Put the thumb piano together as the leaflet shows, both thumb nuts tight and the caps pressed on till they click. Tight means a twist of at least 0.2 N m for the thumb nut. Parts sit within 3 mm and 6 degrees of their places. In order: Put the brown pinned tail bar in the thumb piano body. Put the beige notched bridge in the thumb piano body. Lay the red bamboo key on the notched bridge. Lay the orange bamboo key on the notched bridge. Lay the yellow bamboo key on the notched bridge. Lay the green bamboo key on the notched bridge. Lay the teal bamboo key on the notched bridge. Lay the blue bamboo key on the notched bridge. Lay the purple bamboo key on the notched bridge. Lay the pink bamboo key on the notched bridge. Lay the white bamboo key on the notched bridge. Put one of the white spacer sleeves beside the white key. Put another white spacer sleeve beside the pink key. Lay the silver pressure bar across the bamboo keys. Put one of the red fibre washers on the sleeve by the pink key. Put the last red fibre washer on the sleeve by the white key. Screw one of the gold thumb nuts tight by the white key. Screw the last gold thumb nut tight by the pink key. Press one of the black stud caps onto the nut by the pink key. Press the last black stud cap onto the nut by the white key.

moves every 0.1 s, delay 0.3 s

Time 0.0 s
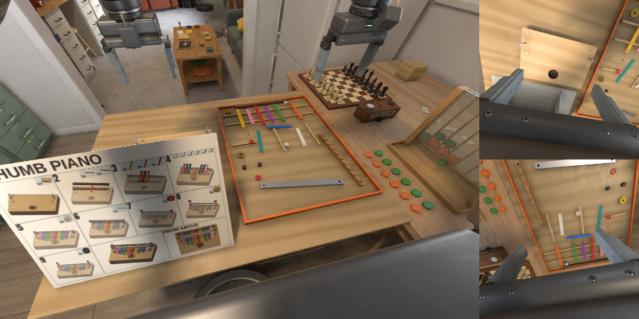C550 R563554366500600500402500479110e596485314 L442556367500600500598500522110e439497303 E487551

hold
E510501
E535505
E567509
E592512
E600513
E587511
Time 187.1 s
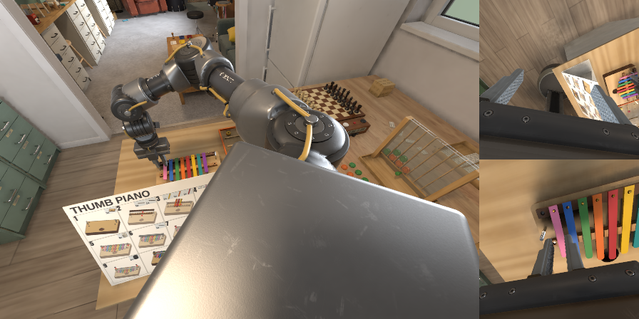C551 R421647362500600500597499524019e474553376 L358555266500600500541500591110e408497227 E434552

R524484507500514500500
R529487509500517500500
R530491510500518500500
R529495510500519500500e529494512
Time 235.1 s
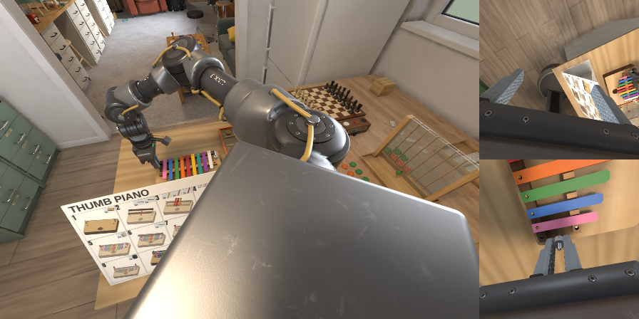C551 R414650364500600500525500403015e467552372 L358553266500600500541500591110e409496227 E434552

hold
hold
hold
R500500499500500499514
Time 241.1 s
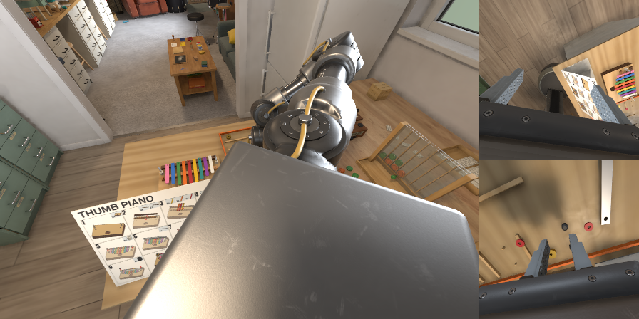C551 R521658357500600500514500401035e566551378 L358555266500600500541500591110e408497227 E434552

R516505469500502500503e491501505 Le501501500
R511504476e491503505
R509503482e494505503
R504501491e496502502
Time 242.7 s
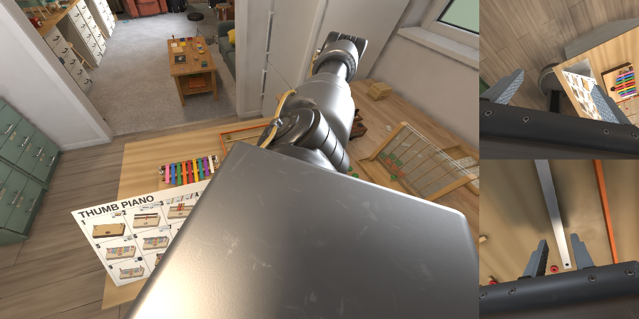C551 R541665337501600500511500401037e565549379 L358555266500600500541500591110e408497226 E434552

R509518502
R503516501
R501512499
R500506499
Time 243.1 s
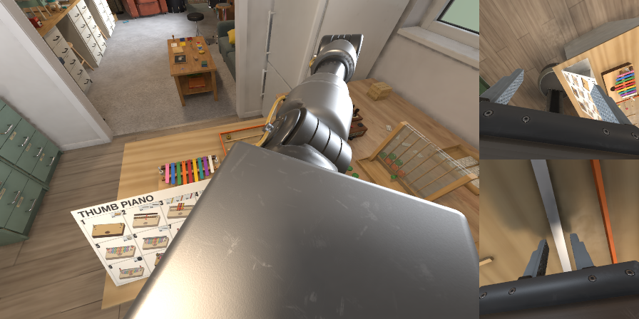C551 R552670338500600500511500401036e564550379 L358554266500600500541500591110e408497227 E434552

hold
hold
hold
hold
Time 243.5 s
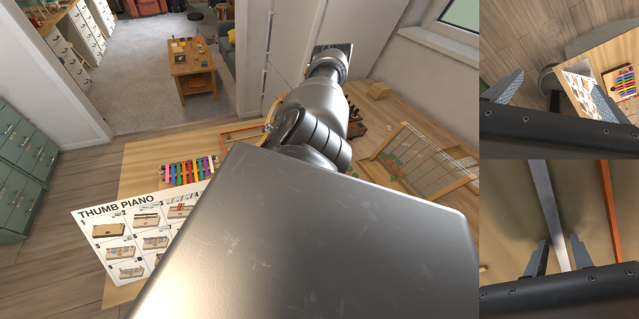C551 R552674338500600500511500401036e561555380 L358555266500600500541500591110e408497227 E434552

R500500500500500500464
hold
hold
hold
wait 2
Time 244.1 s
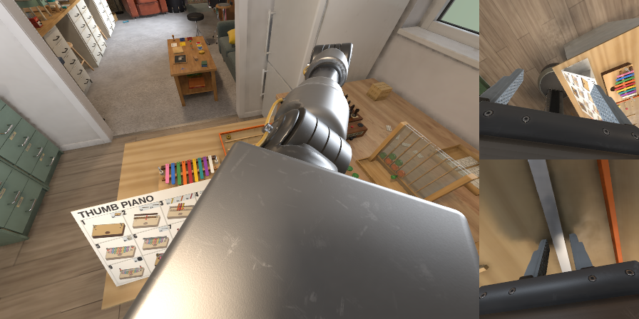C551 R552674338500600500511500401026e561555380 L358555266500600500541500591110e408497227 E434552

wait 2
R500491500
R499481502
R495473509e512466495 Le501500500
R490471516500499500500
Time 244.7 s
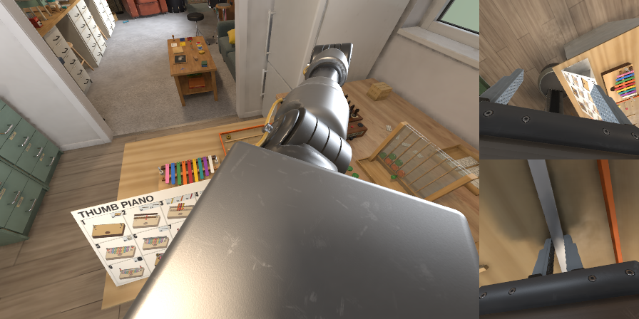C551 R552674338500600500511500401017e561555380 L358555266500600500541500591110e408497227 E434552

R485476523
R478483529500499500500
R477488533500498500500
R478489534
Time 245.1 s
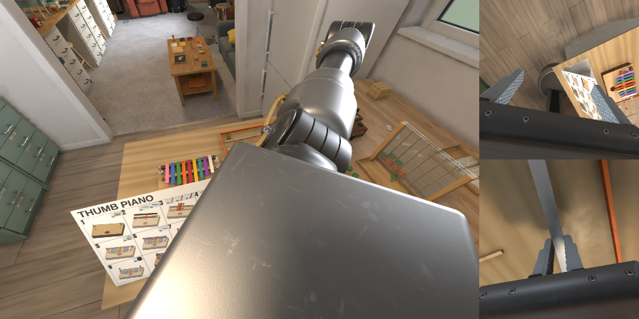C551 R549663343500600500511500401017e566543378 L358554266500600500541500591110e408496227 E434552

R477489531500498500500
R474489528
R470488525500498500500
R467489521
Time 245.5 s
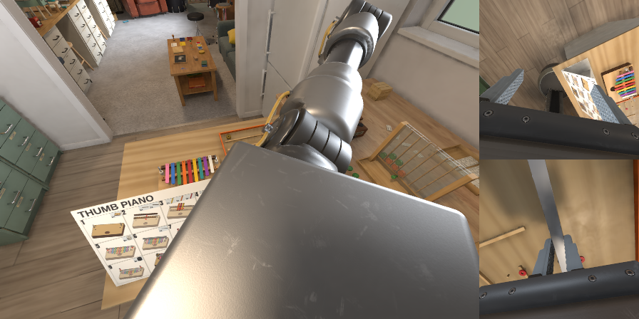C551 R540658356500600500513500401017e568534376 L358554266500600500541500591110e408496226 E434552

R464491517501498499500
R462492513
R461492511500498500500
R461491511
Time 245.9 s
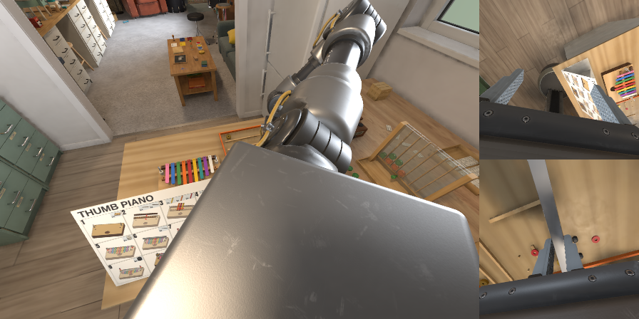C551 R527653366500600499516500401017e566534377 L358554266500600500541500591110e408496227 E434552

R461491511500498500500
R461492511
R460493511500498500500
R460493510
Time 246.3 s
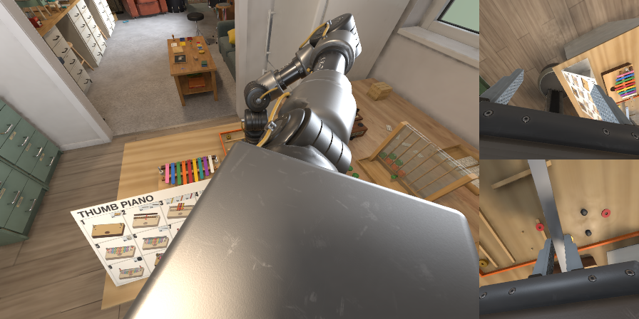C551 R511649371500600500518500402017e560543381 L358554266500600500541500591110e408496227 E434552

R460493508501498500500
R460494505e467522507
R460496501500499500500e464517506
R458498499500499500500e461513506
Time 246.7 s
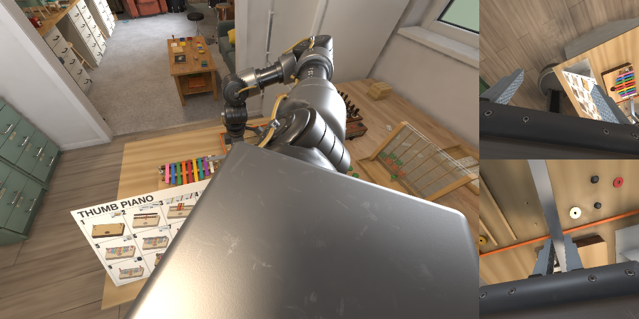C551 R494646375500600499521499402017e551554384 L358554266500600500541500591110e408496227 E434552

R459500497e459509505
R458500496501499500500e458505504
R459500496e458501502
R460500496500499500500e459498500
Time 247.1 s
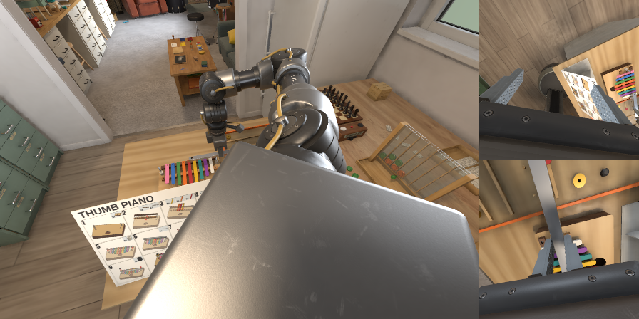C551 R477645376500600499523499403017e536562387 L357554266500600500541500591110e408496227 E434552

R460501495500498501500e459496498
R460502494e460494497
R464505494e461493496
R469508494e465493495
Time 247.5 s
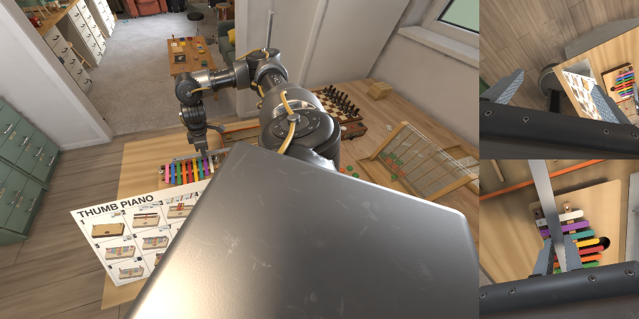C551 R460646374501600500524499403017e518563388 L358554266500600500541500591110e408497227 E434552

R476508495e473495495
R485506496e482498496
R493503498
hold
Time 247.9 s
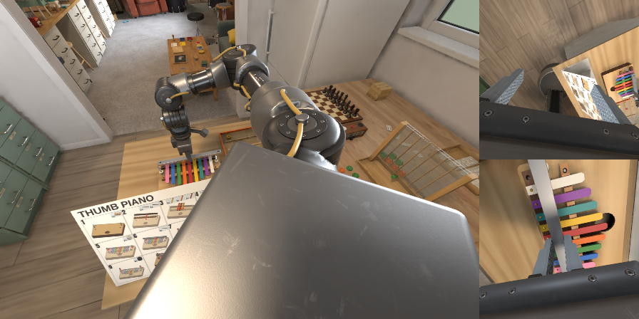C551 R446649372500600500525500403017e502560386 L358554266500600500541500591110e408496227 E434552

hold
hold
hold
hold
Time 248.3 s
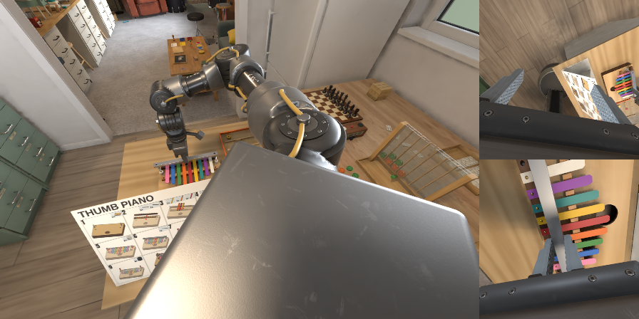C551 R443650371500600500525500403017e497560385 L358554266500600500541500591110e408496227 E434552

R501500499
R501500499500500499500e498496500
R501501500e497494500
R501500500e498494500
R501500499500499500500
R501500499
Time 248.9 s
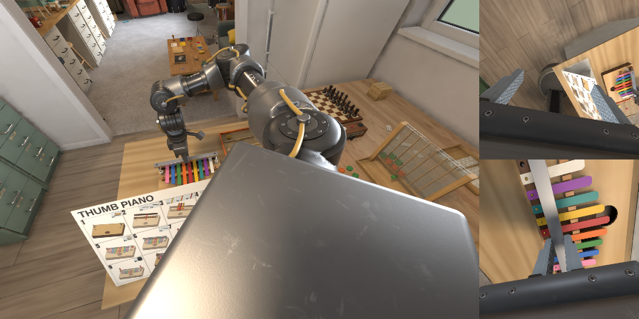C551 R443650371500600500525500403017e497559385 L358554266500600500541500591110e408496227 E434552

hold
hold
hold
R500500500
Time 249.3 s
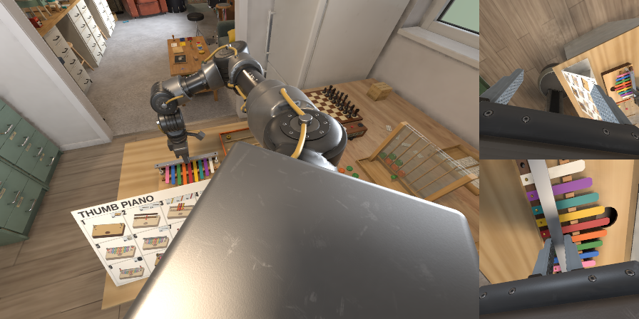C551 R443651371501600500526500403017e497558385 L358555266500600500541500591110e408497227 E434552

R500501500500501500500
hold
R499501500
hold
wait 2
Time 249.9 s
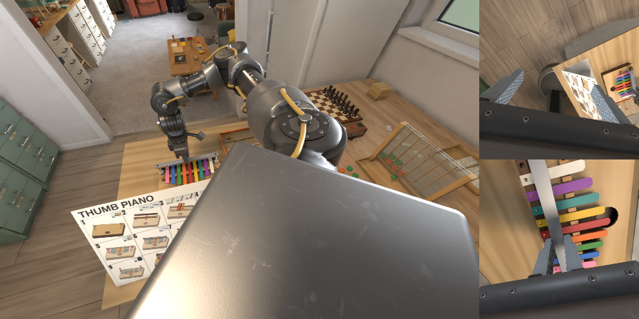C551 R443651371501600500525500403017e497558385 L358554266500600500541500591110e408497227 E434552

R500500499
hold
R500501499
R500502499
R500502500
R500502500
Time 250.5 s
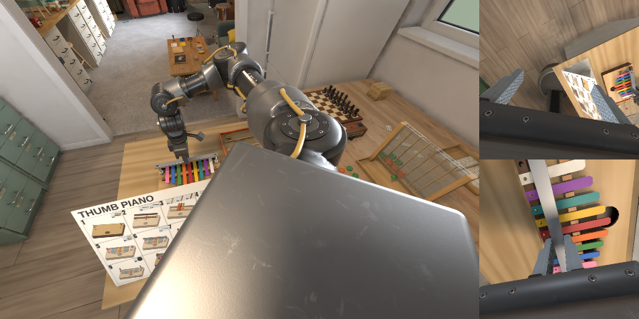C551 R443652371500600500525500403017e496559385 L358554266500600500541500591110e408497227 E434552

R501502500
hold
R501500500
R500500499
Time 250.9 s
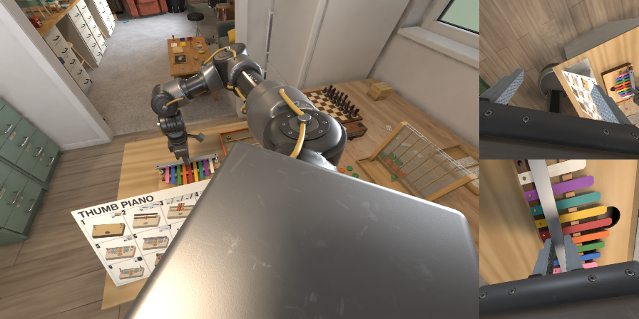C551 R443653371501600500525500403017e496559385 L358554266500600500541500591110e408497227 E434552

hold
hold
hold
R500501500
R500504500
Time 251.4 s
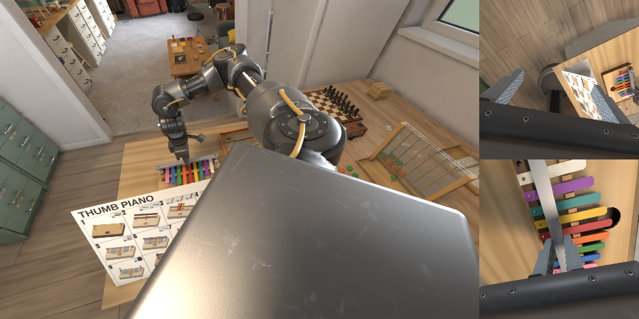C551 R443654371501600500525500403017e496560385 L358555266500600500541500591110e408497227 E434552

R500506500
R500508499
R500509499
R500509500
R500508500
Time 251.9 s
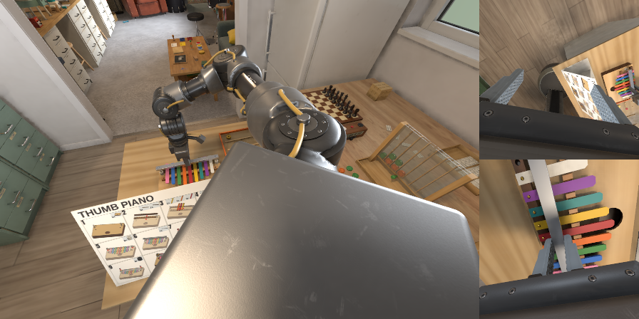C551 R443655371501600500525500403017e496560384 L358554266500600500541500591110e408497227 E434552

R500507500
R500505500
R500503500
hold
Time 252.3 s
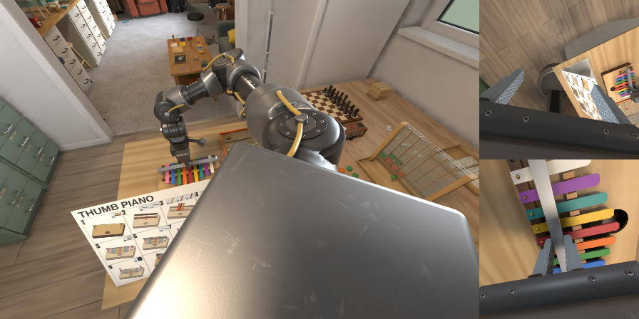C551 R443660371501600500525500403017e495563384 L358554266500600500541500591110e408497227 E434552

hold
hold
hold
R500500500
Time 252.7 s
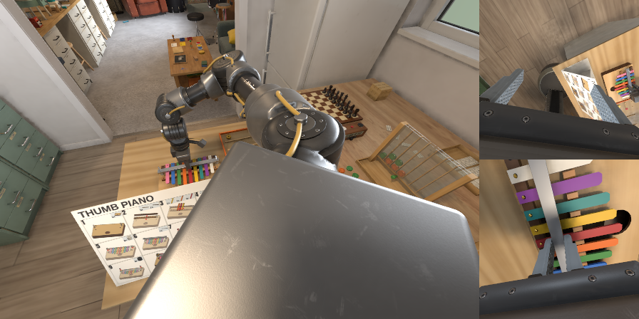C551 R443661371500600500525500403017e495564384 L358554266500600500541500591110e408497227 E434552

hold
hold
hold
R500500500500500500514
R500500500500500500507
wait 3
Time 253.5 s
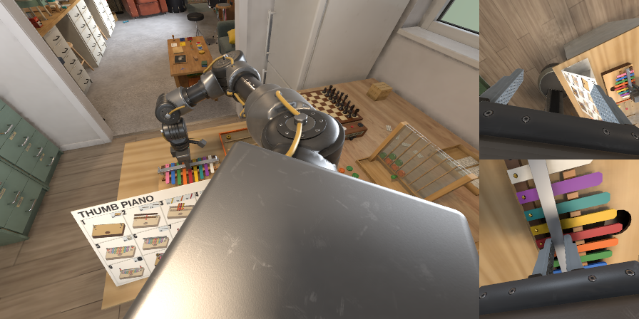C551 R443661371500600500525500403017e495564384 L358554266500600500541500591110e408497227 E434552

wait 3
R500492499
R500484499
R500480500
R500482499
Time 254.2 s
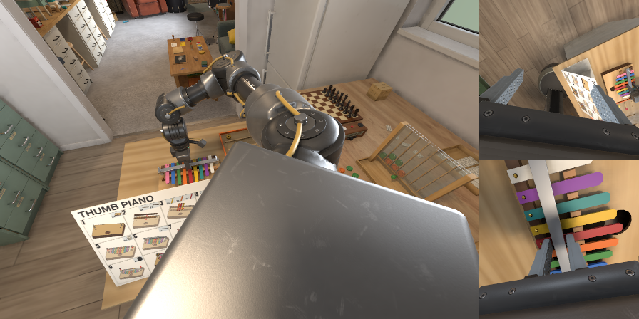C551 R443661371500600500525500403024e495564384 L358554266500600500541500591110e408497227 E434552

R500485500
R501490500
R500494500
hold
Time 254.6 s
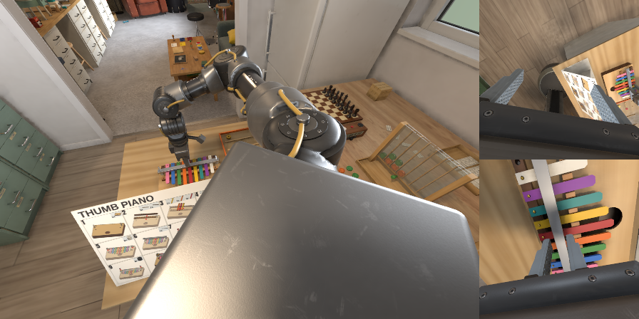C551 R443654371500600500525500403024e496560385 L358554266500600500541500591110e408497227 E434552

hold
hold
R510499501
R522497503e520494506
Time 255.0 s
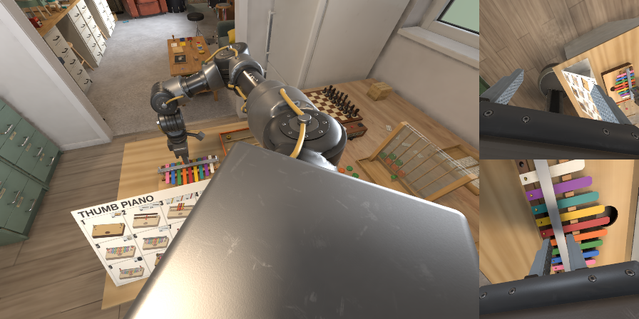C551 R443651371500600500525500403024e497559385 L358554266500600500541500591110e408497227 E434552

R534494506
R542493509
R547495509
R548498508
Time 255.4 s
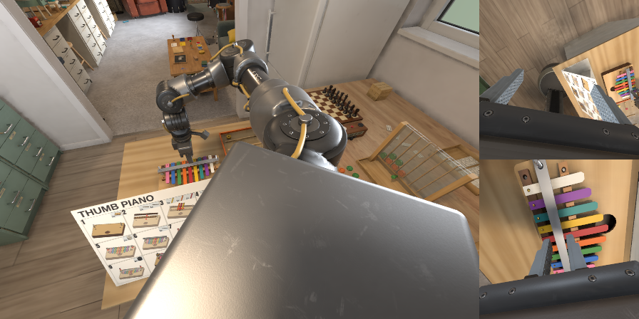C551 R449649372500600500525500403024e501557386 L358554266500600500541500591110e408496227 E434552

R547499506
R547500506500500500504
R547504505
R547507505
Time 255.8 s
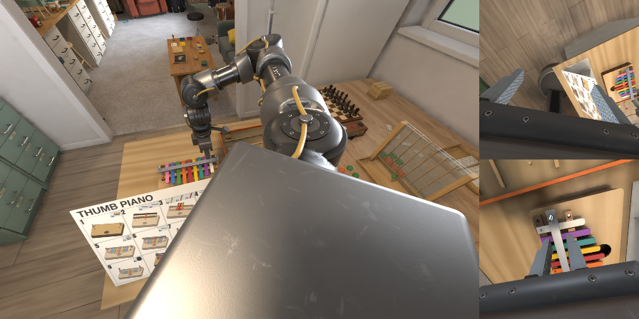C551 R468648376500600500525500403024e519555389 L358554266500600500541500591110e408496227 E434552

R545510506
R544513507500500500503
R543517506
R541519505
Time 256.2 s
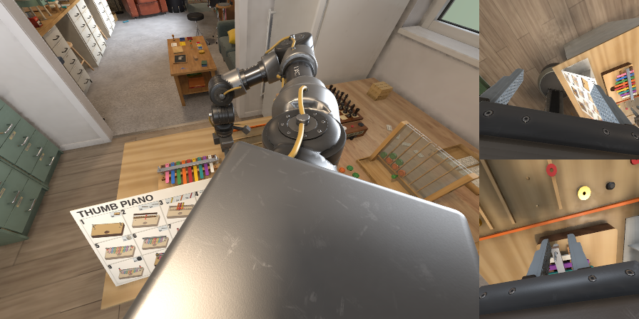C551 R488649378500600500525500403028e539554387 L358554266500600500541500591110e408496227 E434552

R537520505
R531520505
R520519503
R507516501500500500506
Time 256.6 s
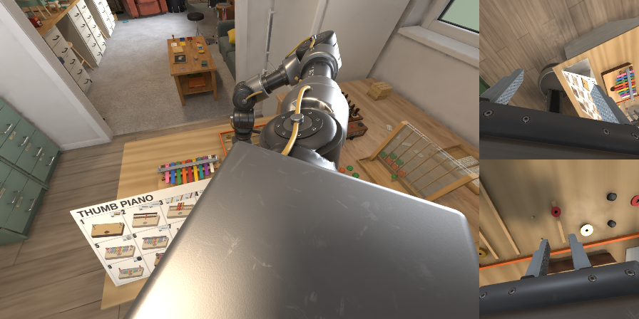C551 R505657381500600500525500403031e554552383 L358554266500600500541500591110e408496227 E434552

R501509500
hold
hold
R500499499500500500497
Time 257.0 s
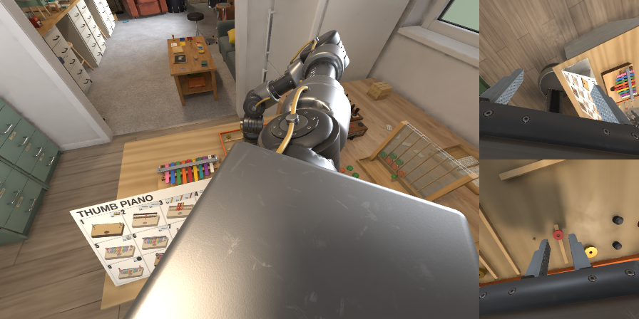C551 R512664382500600500525500403031e557552382 L358554266500600500541500591110e408496227 E434552

hold
hold
hold
hold
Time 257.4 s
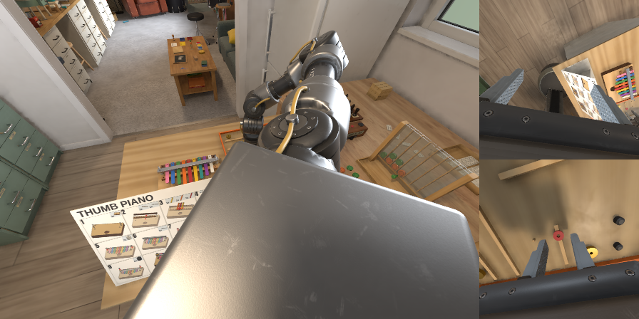C551 R512664382500600500525500403035e556552382 L358554266500600500541500591110e408496227 E434552

hold
R500503500
R499506501500500500497
R499510501500500500507
R499512500
R499511500
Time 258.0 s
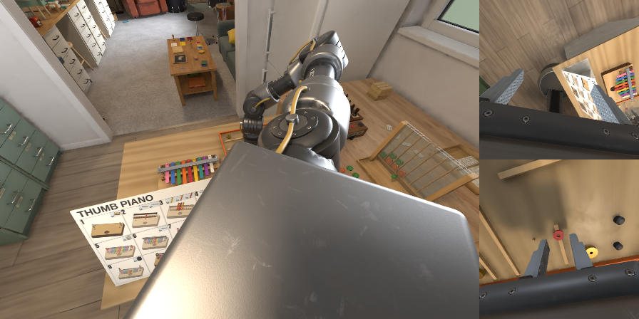C551 R512665382500600500525500403034e556552382 L358554266500600500541500591110e408496227 E434552

R500509500
R500507500
R500505500
R499503500
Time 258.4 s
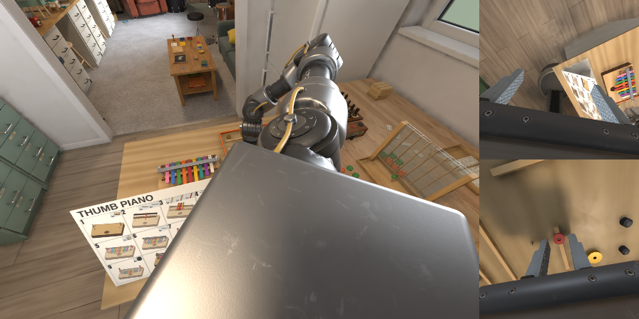C551 R512669382500600500525500403031e553554383 L358554266500600500541500591110e409496227 E434552

hold
hold
hold
R501500500500500500469
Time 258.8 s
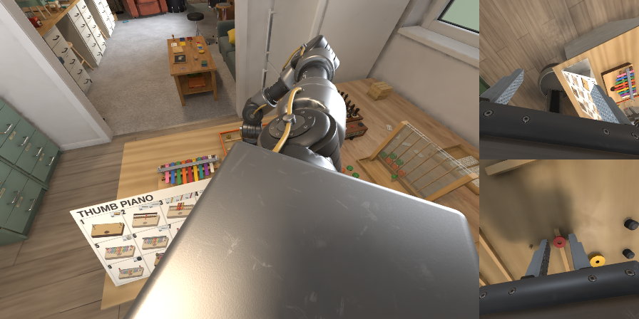C551 R512672382500600500525500403031e552555384 L358554266500600500541500591110e408496227 E434552

hold
hold
hold
hold
hold
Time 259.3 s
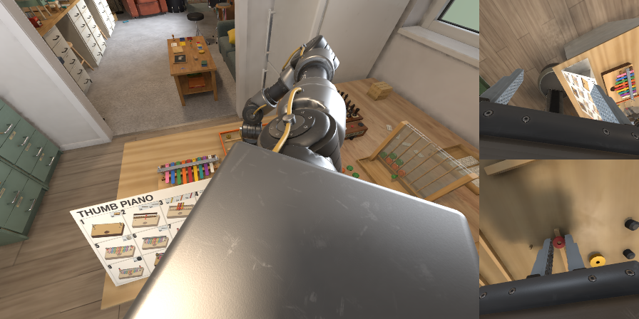C551 R512672382500600500525500403019e552555384 L358554266500600500541500591110e408496227 E434552

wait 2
R500489500
R499477500
R493466499
R486463497
R474465495
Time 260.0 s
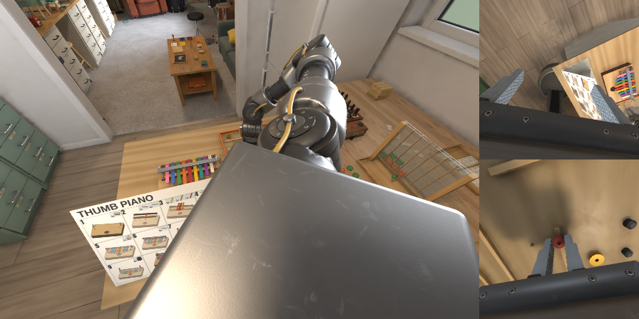C551 R512669382500600500525500403019e553555383 L358554266500600500541500591110e409496227 E434552

R465471493
R460478493e470502510
R458481493e465501511
R457485493e461502510
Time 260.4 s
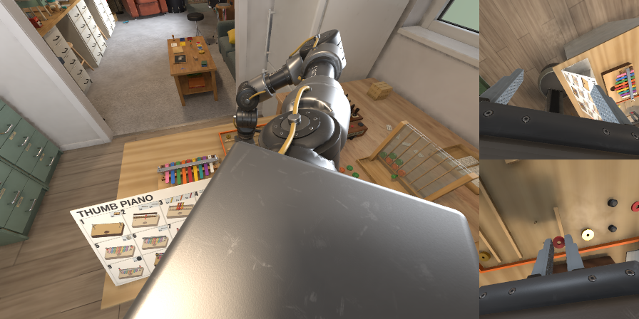C551 R504655381499600500525500403019e556551383 L357553266500600500541500591110e408496227 E434552

R456489493e458504509
R454494492
R453497491
R453499490
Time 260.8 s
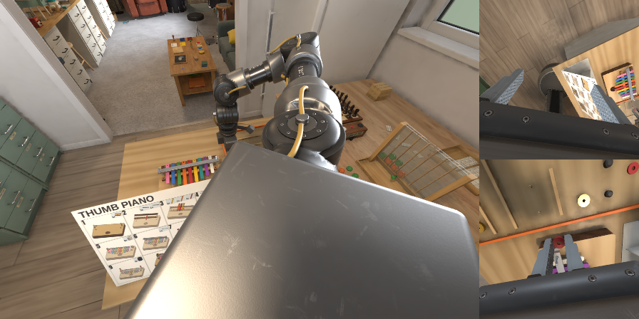C551 R487648378500600500525500403019e543553386 L358555266500600500541500591110e408497227 E434552

R454499491
R454499490
R454499490
R454499491e454499493
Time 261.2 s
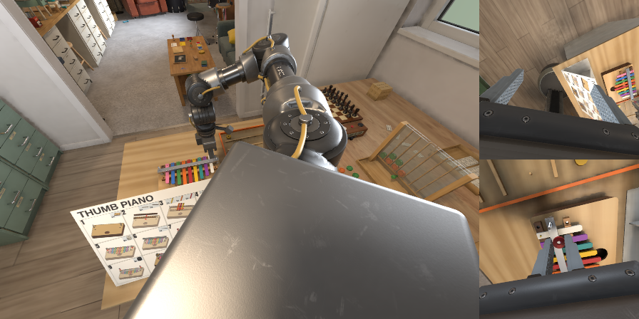C551 R467647374500600500525500403019e523554389 L358554266500600500541500591110e408496227 E434552

R456498492e453492491
R457499491e455492489
R456500490 Le502502501
R456502490
